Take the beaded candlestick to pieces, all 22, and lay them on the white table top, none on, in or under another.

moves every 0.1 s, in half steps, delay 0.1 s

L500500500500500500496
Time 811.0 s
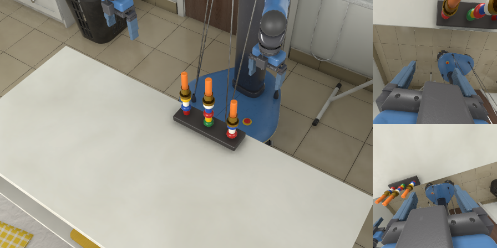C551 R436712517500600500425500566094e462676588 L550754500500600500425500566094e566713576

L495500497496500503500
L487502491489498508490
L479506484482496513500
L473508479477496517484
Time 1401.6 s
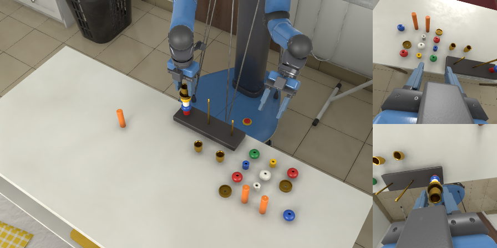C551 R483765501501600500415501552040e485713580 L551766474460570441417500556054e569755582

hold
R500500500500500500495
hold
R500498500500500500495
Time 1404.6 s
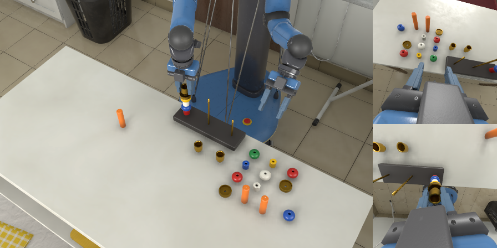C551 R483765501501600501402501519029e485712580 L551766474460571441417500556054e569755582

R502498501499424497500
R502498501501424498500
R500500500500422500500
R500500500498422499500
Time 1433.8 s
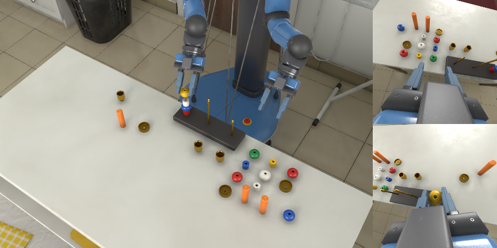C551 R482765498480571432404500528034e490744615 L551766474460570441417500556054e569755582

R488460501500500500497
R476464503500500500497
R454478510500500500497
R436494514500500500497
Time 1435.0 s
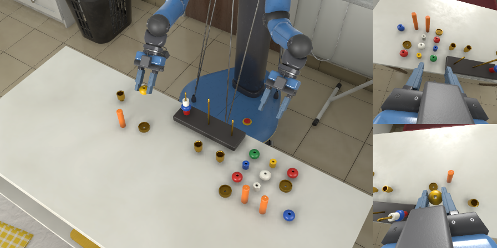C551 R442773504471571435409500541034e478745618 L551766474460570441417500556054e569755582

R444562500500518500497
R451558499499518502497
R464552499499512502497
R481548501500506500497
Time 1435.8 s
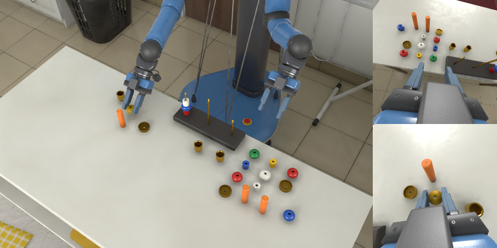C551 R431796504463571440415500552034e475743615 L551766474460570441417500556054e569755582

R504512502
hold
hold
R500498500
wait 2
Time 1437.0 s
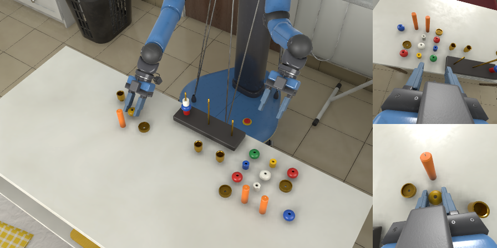C551 R431798504463571440415500552034e475743615 L551766474460570441417500556054e569755582

hold
R501500498
R500502500
R500502500
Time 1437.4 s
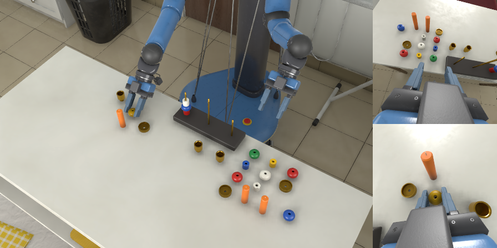C551 R431798504463571440415500552034e475743615 L551766474460570441417500556054e569755582

R500502500
R500504500
R500500500
hold
hold
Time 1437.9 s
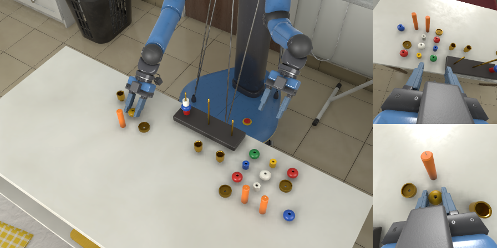C551 R431798504463571440415500552034e475743615 L551766474460570441417500556054e569755582

hold
hold
hold
R500500500500500500520
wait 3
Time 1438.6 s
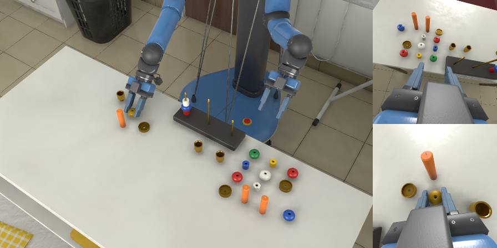C551 R431798504463571440415500552047e475743615 L551766474460570441417500556054e569755582

hold
hold
R501494503
R503486506
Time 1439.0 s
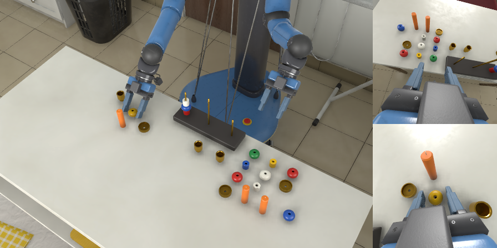C551 R431797504463571439415500552054e475743615 L551766474460570441417500556054e569755582

R507474513
R509460516
R510456519
R510460519
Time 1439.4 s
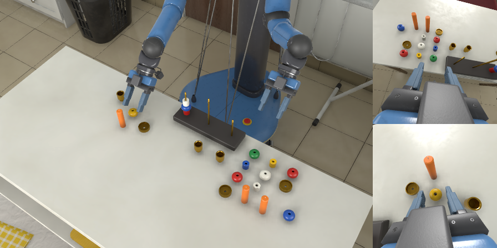C551 R433790507463571439415500552054e477746619 L551766474460570441417500556054e569755582

R507472513
R503482506
hold
hold
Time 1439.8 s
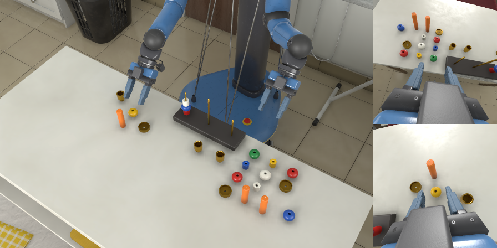C551 R434786509463571439415500552054e478747622 L551766474460570441417500556054e569755582

hold
hold
R508496502500498500500
R518492500500496500500
R535490503500494500500
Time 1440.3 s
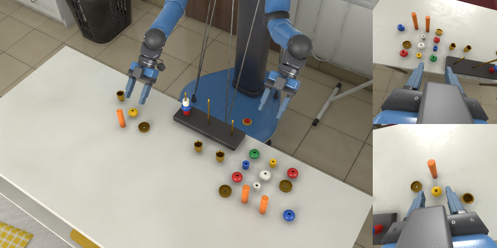C551 R436785509464571439414500551054e478747622 L551766474460570441417500556054e569755582

R550486504500492500503
R563482504500490500500
R573478502500490500500
R580480506500490500500
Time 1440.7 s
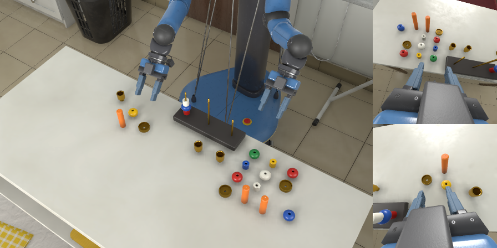C551 R450781510468571437411500545054e482749625 L551766474460570441417500556054e569755582

R580480506500488500497
R579480505500488500497
R579478505500488500500
R579478505500488500497
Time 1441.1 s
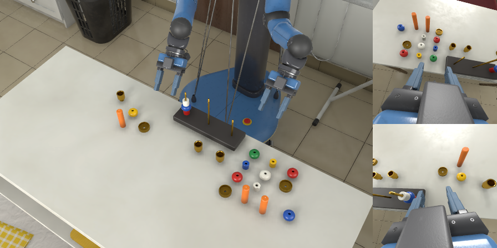C551 R470776511475570434407500536051e486750628 L551766474460570441417500556054e569755582

R578480503500488500500
R567488492501490498500
R551496480501492498496
R527506469500494500500
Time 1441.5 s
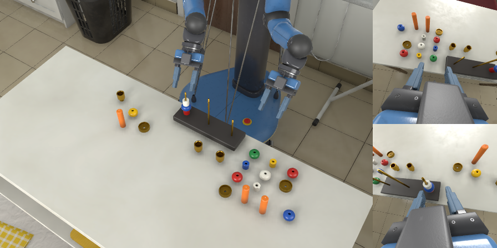C551 R483774509479571433404500529050e490749627 L551766474460570441417500556054e569755582

R506514463
R495520461
R491518461
R493514471
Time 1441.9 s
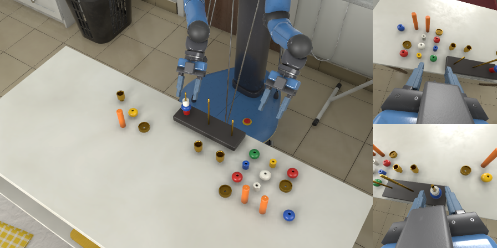C551 R483778501480571432404500528050e490747620 L551766474460570441417500556054e569755582

R496508482
R497502492
hold
hold
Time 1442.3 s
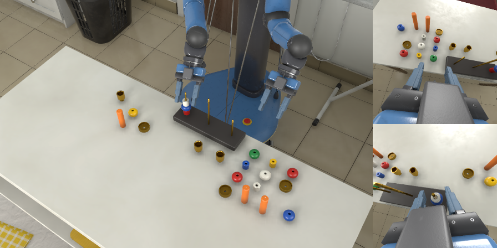C551 R482779498480571432404500528050e490746617 L551766474460570441417500556054e569755582

R499504502500500500497
R500508504500500500497
hold
R500500500500500500497
hold
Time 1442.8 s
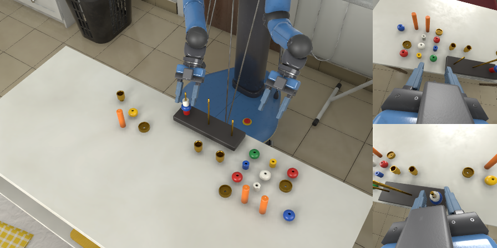C551 R482780499480571432404500528044e490746618 L551766474460570441417500556054e569755582

R500500500500500500497
hold
R499500502500500500497
hold
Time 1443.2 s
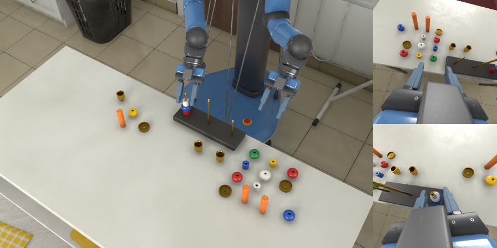C551 R482780499480571432404500528038e490746618 L551766474460570441417500556054e569755582

R500500500500500500497
hold
R500498500500500500497
hold
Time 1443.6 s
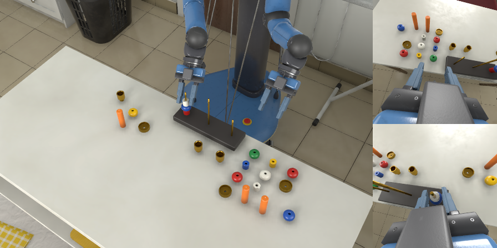C551 R482780499480571432404500528032e490746618 L551766474460570441417500556054e569755582

R500500500500500500497
hold
R500498500500500500497
hold
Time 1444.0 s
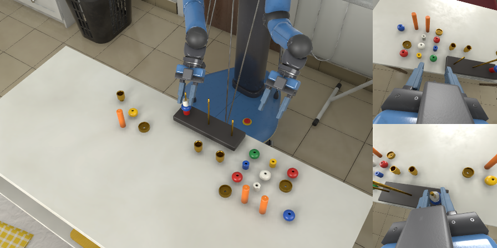C551 R482780499480571432404500528026e490746618 L551766474460570441417500556054e569755582

R502500501500500500497
hold
R500500500500500500497
hold
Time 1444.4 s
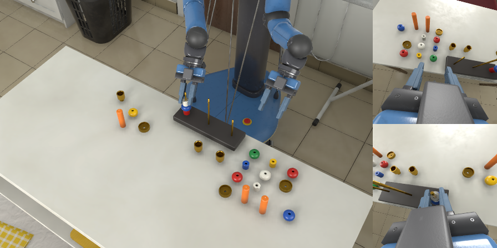C551 R482780499480571432404500528022e490746618 L551766474460570441417500556054e569755582

R500500500500500500497
hold
R500500500500500500497
R499500502500500500497
R499500502500500500497
R500500500500500500497
R500500500500500500497
R500498500500500500497
R500490500500500500497
R500480500500500500497
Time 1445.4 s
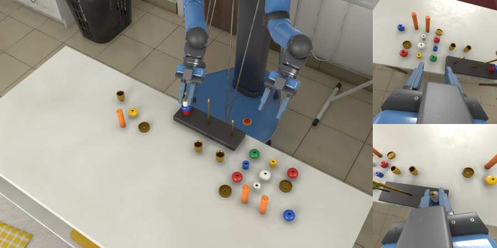C551 R482780499480571432404500528022e490746618 L551766474460570441417500556054e569755582

R500470500500500500497
R499462502500500500497
R499458502500500500497
R497458501500500500497
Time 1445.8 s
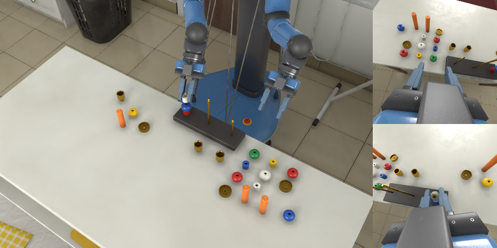C551 R482773499480571432404500528022e490745617 L551766474460570441417500556054e569755582

R497458501500500500497
R499458502
R497458501
R490462502
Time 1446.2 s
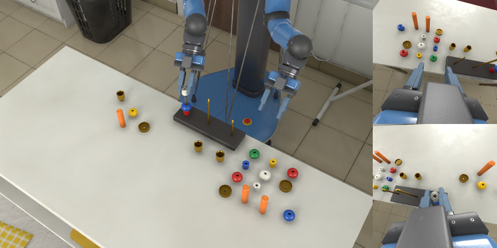C551 R482764499480571432404500528022e490744615 L551766474460570441417500556054e569755582

R470476500500500500497
R449490498500500500497
R433502499
R425516501500502500500
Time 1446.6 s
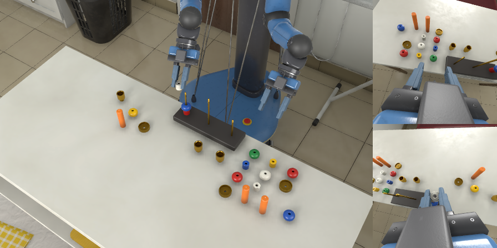C551 R473759499480571432404500528022e486744614 L551766474460570441417500556054e569755582

R429538501500510500500
R439556500499518502500
R450570501499522502500
R458576503500522500500
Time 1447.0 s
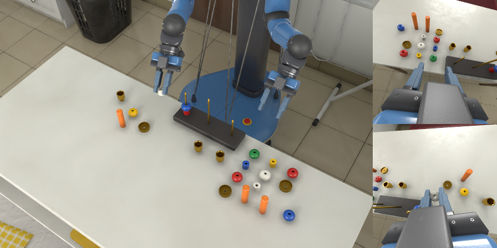C551 R458769499474571434407500537022e483744615 L551766474460570441417500556054e569755582

R465574502500522500497
R472568501498520499497
R484558501498512499497
R495550502500506500500
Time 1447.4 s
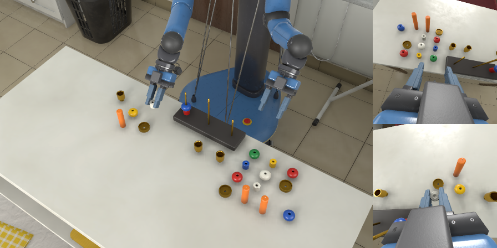C551 R451785499464571439414500551022e482744614 L551766474460570441417500556054e569755582

R499546502500502500497
R501542503500500500497
R501534503500500500497
R500522500500500500497
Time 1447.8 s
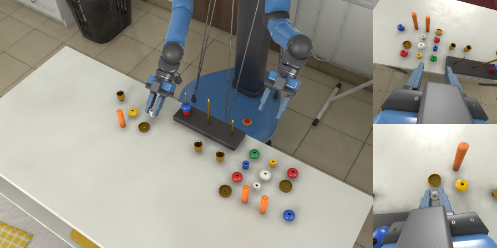C551 R451795499463571440415500552022e482743613 L551766474460570441417500556054e569755582

R500510500500500500497
R502502501500500500497
R502500501500500500497
R500500500500500500497
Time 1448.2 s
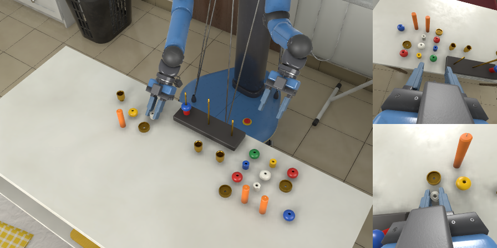C551 R451798499463571439415500552022e482743613 L551766474460570441417500556054e569755582

R500500500500500500497
R500498500500500500497
R500500500500500500497
R500502500500500500497
R500502500500500500497
R500500500500500500497
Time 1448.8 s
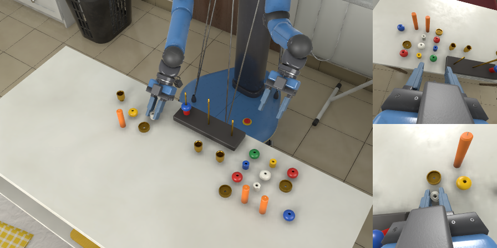C551 R451798499463571440415500552022e482743613 L551766474460570441417500556054e569755582

R500502500500500500497
R500502500500500500497
R499502502500500500497
R499502502500500500497
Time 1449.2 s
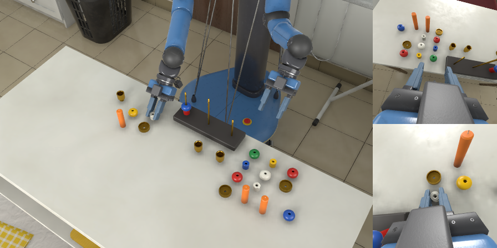C551 R451799499463571440415500552022e482743613 L551766474460570441417500556054e569755582

R499502502500500500497
R500504500500500500497
R500504500500500500497
R500500500
R500500500500500500497
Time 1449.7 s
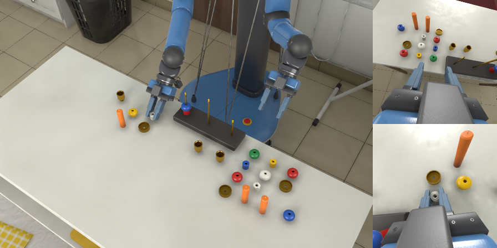C551 R451799499463570439415500552022e482743613 L551766474460570441417500556054e569755582

R500500500500500500497
R500500500500500500497
R500500500500500500497
R500500500500500500497
R499500502500500500527
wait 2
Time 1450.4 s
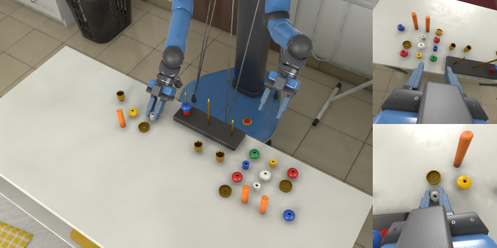C551 R450799499463570439415500552022e482743613 L551766474460570441417500556054e569755582

R500500500
hold
hold
hold
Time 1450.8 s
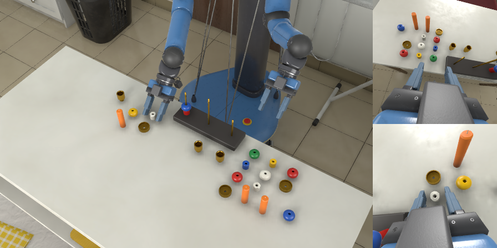C551 R450799499463570439415500552049e482743613 L551766474460570441417500556054e569755582

hold
R503494504
R503486506
R506474510
R509464516
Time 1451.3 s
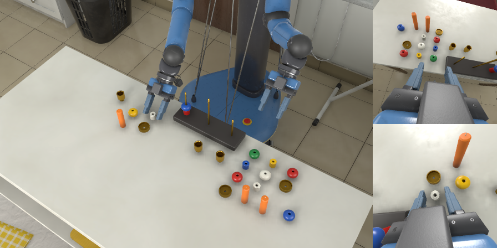C551 R451796501463570439415500552049e482744615 L551766474460570441417500556054e569755582

R512460520
R511462522
R506472514
R503486506
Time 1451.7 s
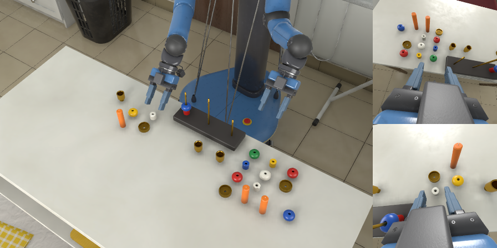C551 R453788505463570439415500552049e484747620 L551766474460570441417500556054e569755582

R502494501
R502498501
hold
hold
R506498505500498500500
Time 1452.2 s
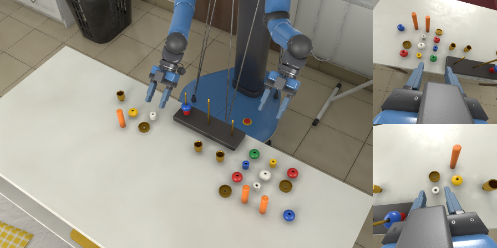C551 R454787505463570439415500552049e484747620 L551766474460570441417500556054e569755582

R517494511500494500500
R532490521500490500500
R546486529500488500500
R559482533500484500500
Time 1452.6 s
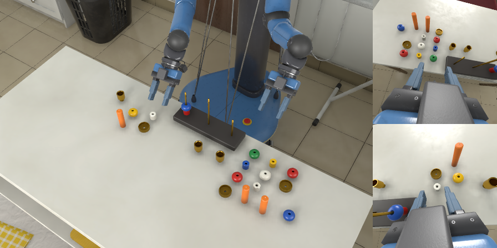C551 R459785508467570437412500547049e485749626 L551766474460571441417500556054e569755582

R572478531500482500506
R579478517500482500500
R580482502500482500510
R566494487500486500500
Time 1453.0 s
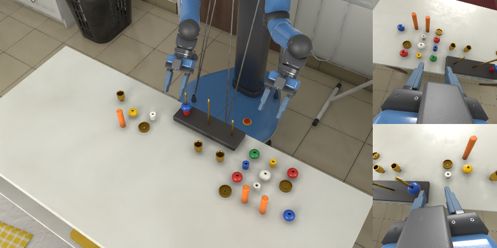C551 R475781513475570433406500535049e489751632 L551766474460570441417500556054e569755582

R546504472500488500500
R524510463
R504514457
R494518456
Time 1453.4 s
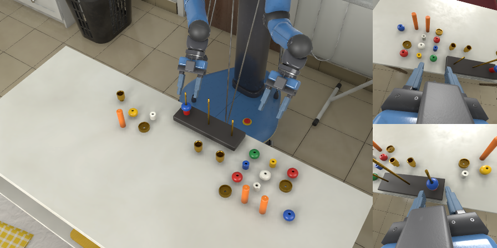C551 R484782507480570432404500528059e490749625 L551766474460570441417500556054e569755582

R491520461
R491516470
R492510480
R497504492
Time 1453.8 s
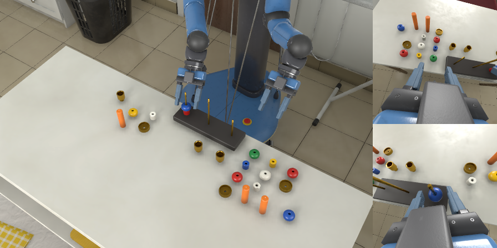C551 R482786499480571432404500528059e490746618 L551766474460570441417500556054e569755582

hold
hold
R500498500
hold
hold
